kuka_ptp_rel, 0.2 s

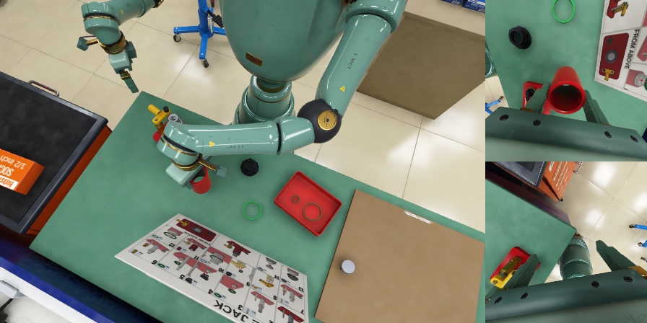R joints 22 35 -14 113 149 164 -10, 390 -311 132, 0 0 -100, -60 -80 0, 110. L joints 70 13 -69 67 102 -117 -5, 536 86 150, 0 0 -100, 100 -5 -1, 60. Torso joints 458. Base. Camera 660 321 853, -30 -21 -93, -58 81 1

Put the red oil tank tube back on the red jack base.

R: PTP_REL {A1 -0.06, A2 0.00, A3 0.08, A4 0.01, A5 0.02, A6 -0.03, A7 -0.03}
L: PTP_REL {A1 2.85, A2 0.18, A3 -0.36, A4 1.97, A5 4.61, A6 -3.55, A7 4.05}
L: GRIP(53.8)
